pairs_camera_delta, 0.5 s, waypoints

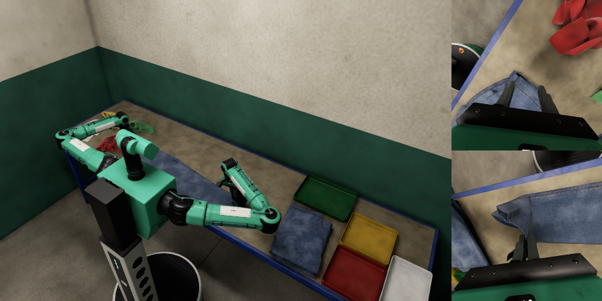R 48 253 1766, 14 82 55, -82 -22 53, 5. L -680 -53 2177, 0 78 63, 8 -63 77, 50. Base. Camera 1470, 0 -78 -63

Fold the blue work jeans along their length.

R: position x=-64 y=-41 z=+23 rotation rx=-4.3 ry=+3.7 rz=-4.5 grip=-1 | L: position x=+0 y=+0 z=+0 | base forward=+0 left=+0 turn_left=+0.0
